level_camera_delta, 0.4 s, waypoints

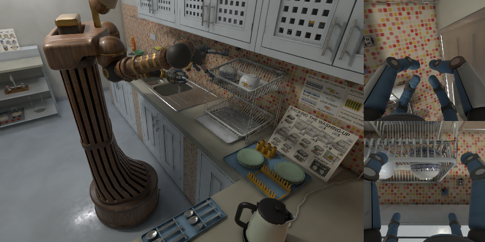R 192 475 1471, 73 51 46, -7 -60 79, 195, tips 0 -110 178, 110 0 179, 0 110 179, -109 0 179. L 28 754 1877, 90 30 31, -2 74 -67, 36, tips 0 28 179, 27 0 178, 0 -27 178, -28 0 179. Base. Camera 980, 0 54 84, 100 0 0

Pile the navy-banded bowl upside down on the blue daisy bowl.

R609528575494499504500t500500500i500500500m500500500r500500500 L501501501500500500499t500499499i500500500m500500500r500500500 B500500500
